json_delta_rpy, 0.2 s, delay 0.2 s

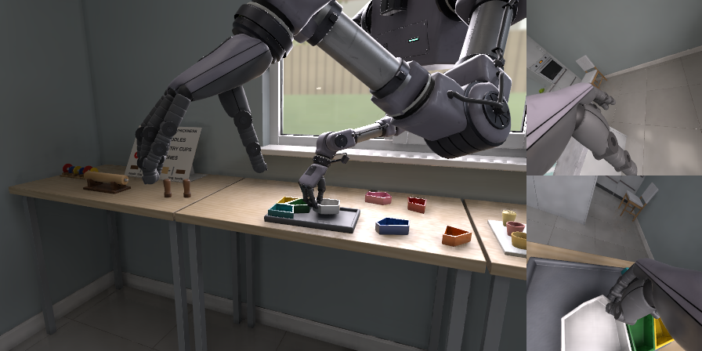R 184 -266 53, -16 -3 -99, 92 35 -16, 0, tips 15 38 124, 21 52 125, 5 51 124, -12 42 56, -28 40 51. L 593 425 352, 0 0 -100, -100 0 0, 96, tips 15 12 123, 26 -105 124, 5 -106 125, -16 -106 122, -40 -102 103. Base. Camera 614 804 429, -21 -95 -23, -98 22 -1

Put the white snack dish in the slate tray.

{"right": {"position": {"x": 0.5, "y": 0.1, "z": -2.8}}}
